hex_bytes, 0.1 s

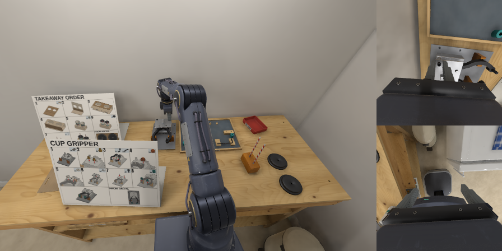R 406 431 -90, 0 100 0, 11 0 -99, 110. L -117 599 669, 0 100 0, 7 0 -100, 17. Base. Head 84 45. Camera 685, 0 71 71, 100 0 0

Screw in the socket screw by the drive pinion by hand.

8008008008008008000007F68007FF8008017A6C7A800800800800800
